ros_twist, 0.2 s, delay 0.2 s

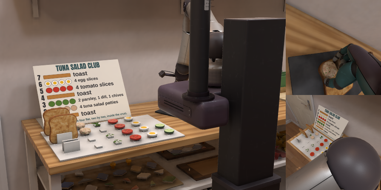R 674 -236 42, 0 0 -100, 93 -36 0, 36, tips 15 11 125, 14 79 126, 7 44 65, -10 42 57, -22 41 52. Base. Camera -831 708 529, 87 -44 -24, -45 -89 -1

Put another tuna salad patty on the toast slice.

twist: {linear: {x: -0.004, y: 0.004, z: 0.036}, angular: {x: 0.00, y: 0.00, z: 0.00}}
gripper: {position: 0.040}
thumb: {thumb_x: 0.000, thumb_y: -0.018, thumb_z: 0.000}
index: {index_x: 0.001, index_y: 0.018, index_z: 0.000}
middle: {middle_x: 0.000, middle_y: 0.000, middle_z: 0.005}
ring: {ring_x: 0.000, ring_y: -0.001, ring_z: 0.017}
little: {little_x: 0.004, little_y: 0.000, little_z: 0.005}
cmd_vel: {linear: {x: 0.000, y: 0.000}, angular: {z: 0.00}}
